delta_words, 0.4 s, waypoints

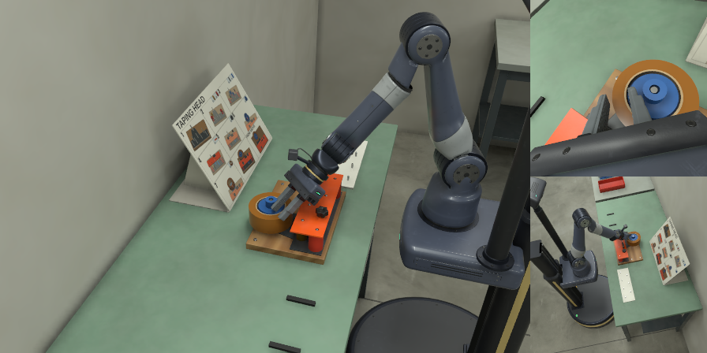R 30 906 1117, -67 68 -30, -44 -3 90, 31. Base. Camera 997, -1 58 81, 100 1 0

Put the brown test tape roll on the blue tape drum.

R up 16 tipaway 0 B500500500
